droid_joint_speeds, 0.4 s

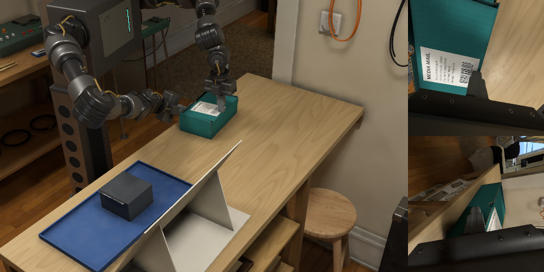R joints 80 42 -122 128 5 -24 -21, 433 -48 905, 32 80 -50, 19 47 86, 0. L joints 103 -13 -117 62 -68 22 72, 583 -41 940, 6 -1 -100, 99 -8 6, 0. Torso joints 728. Base. Camera 1173 -1489 1879, -34 75 -56, 91 41 -1

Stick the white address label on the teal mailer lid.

[0.01, 0.00, 0.00, 0.01, -0.01, 0.00, 0.01, 1.00, 0.04, 0.05, 0.02, 0.19, 0.03, -0.04, 0.13, 1.00, -0.005, 0.001, 0.000, 0.000]
